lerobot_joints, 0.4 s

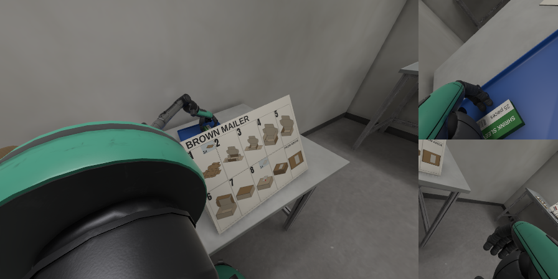R joints 12 37 14 132 62 -87 -9, 441 -240 954, 14 10 -98, 81 56 17, 42, tips 15 18 124, 21 75 125, 4 75 125, -12 76 122, -28 78 109. L joints 14 66 13 53 90 -67 -56, 433 678 821, 0 0 -100, -98 20 0, 58, tips 15 -10 125, 24 -84 126, 7 -83 125, -10 -40 66, -22 -39 60. Torso joints 225. Base. Head 57 34. Camera 112 74 1286, 36 69 -62, 83 -54 -12
{"right_j1.pos": 12.2, "right_j2.pos": 37.3, "right_j3.pos": 13.5, "right_j4.pos": 132.3, "right_j5.pos": 61.6, "right_j6.pos": -87.1, "right_j7.pos": -9.3, "right_grip.pos": 44, "right_thumb_x.pos": 14.8, "right_thumb_y.pos": 18.4, "right_thumb_z.pos": 124.2, "right_index_x.pos": 21.0, "right_index_y.pos": 75.1, "right_index_z.pos": 125.2, "right_middle_x.pos": 3.8, "right_middle_y.pos": 75.3, "right_middle_z.pos": 125.4, "right_ring_x.pos": -12.2, "right_ring_y.pos": 76.1, "right_ring_z.pos": 122.0, "right_little_x.pos": -27.6, "right_little_y.pos": 77.6, "right_little_z.pos": 109.1, "left_j1.pos": 14.3, "left_j2.pos": 66.0, "left_j3.pos": 12.9, "left_j4.pos": 53.1, "left_j5.pos": 89.7, "left_j6.pos": -67.4, "left_j7.pos": -56.3, "left_grip.pos": 61, "left_thumb_x.pos": 15.1, "left_thumb_y.pos": -9.9, "left_thumb_z.pos": 124.7, "left_index_x.pos": 23.6, "left_index_y.pos": -84.1, "left_index_z.pos": 125.9, "left_middle_x.pos": 6.7, "left_middle_y.pos": -82.7, "left_middle_z.pos": 125.4, "left_ring_x.pos": -9.9, "left_ring_y.pos": -40.4, "left_ring_z.pos": 66.4, "left_little_x.pos": -21.7, "left_little_y.pos": -39.5, "left_little_z.pos": 59.9, "t1.pos": 224.8, "forward.pos": 0.0, "left.pos": 0.0, "turn_left.pos": 0.0, "pan.pos": 57.2, "tilt.pos": 34.4}

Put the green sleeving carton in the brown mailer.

{"right_j1.pos": 12.2, "right_j2.pos": 37.3, "right_j3.pos": 13.5, "right_j4.pos": 132.3, "right_j5.pos": 61.6, "right_j6.pos": -87.1, "right_j7.pos": -9.3, "right_grip.pos": 44, "right_thumb_x.pos": 14.8, "right_thumb_y.pos": 18.4, "right_thumb_z.pos": 124.2, "right_index_x.pos": 20.7, "right_index_y.pos": 75.6, "right_index_z.pos": 125.5, "right_middle_x.pos": 3.8, "right_middle_y.pos": 75.3, "right_middle_z.pos": 125.6, "right_ring_x.pos": -12.2, "right_ring_y.pos": 76.2, "right_ring_z.pos": 122.0, "right_little_x.pos": -27.5, "right_little_y.pos": 77.7, "right_little_z.pos": 109.1, "left_j1.pos": 14.3, "left_j2.pos": 66.0, "left_j3.pos": 12.9, "left_j4.pos": 53.1, "left_j5.pos": 89.7, "left_j6.pos": -67.4, "left_j7.pos": -56.3, "left_grip.pos": 50, "left_thumb_x.pos": 15.1, "left_thumb_y.pos": -13.9, "left_thumb_z.pos": 124.7, "left_index_x.pos": 23.6, "left_index_y.pos": -78.5, "left_index_z.pos": 125.9, "left_middle_x.pos": 6.7, "left_middle_y.pos": -75.3, "left_middle_z.pos": 125.5, "left_ring_x.pos": -9.9, "left_ring_y.pos": -39.7, "left_ring_z.pos": 66.3, "left_little_x.pos": -21.6, "left_little_y.pos": -39.5, "left_little_z.pos": 60.0, "t1.pos": 224.8, "forward.pos": 0.1, "left.pos": 0.0, "turn_left.pos": 0.0, "pan.pos": 57.2, "tilt.pos": 34.4}
